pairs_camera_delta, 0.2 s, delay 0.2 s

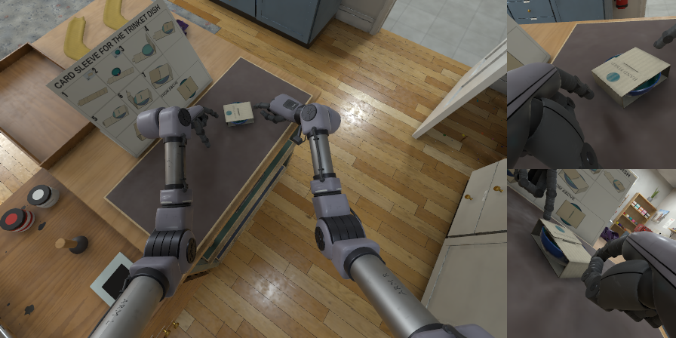R 57 -183 812, -33 8 94, -71 -68 -18, 0, tips 33 78 95, 26 110 122, 5 40 64, -11 38 59, -27 36 54. L -148 -136 784, 42 40 82, -9 91 -40, 72, tips 15 13 123, 26 -105 124, 5 -43 74, -11 -40 66, -27 -38 60. Base. Camera 727, 0 -36 -93

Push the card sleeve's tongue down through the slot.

R: position x=+6 y=+11 z=+32 rotation rx=+0.0 ry=-0.1 rz=+0.0 thumb thumb_x=+0 thumb_y=+0 thumb_z=+0 index index_x=+0 index_y=+0 index_z=+0 middle middle_x=+0 middle_y=+0 middle_z=+0 ring ring_x=+0 ring_y=+0 ring_z=+1 little little_x=+0 little_y=+0 little_z=+0 | L: position x=+17 y=-4 z=+2 rotation rx=+0.0 ry=+0.0 rz=+0.1 grip=+1 thumb thumb_x=+0 thumb_y=+0 thumb_z=+0 index index_x=+0 index_y=-1 index_z=+0 middle middle_x=+0 middle_y=+0 middle_z=-1 ring ring_x=+0 ring_y=+0 ring_z=-1 little little_x=+0 little_y=+0 little_z=+0
